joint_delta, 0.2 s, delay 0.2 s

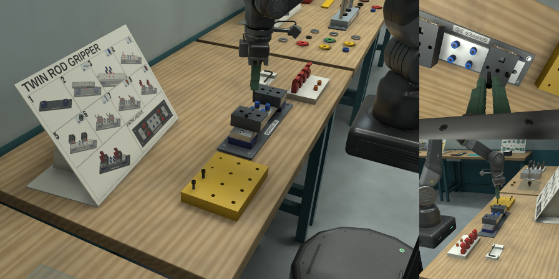R joints -42 27 98 0 55 -164, 410 233 157, 0 0 -100, -44 90 0, 8. Torso joints 501. Base. Camera 53 1173 616, 39 -75 -53, -88 -47 1

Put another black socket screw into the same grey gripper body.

R503506508500486472492 B500500500
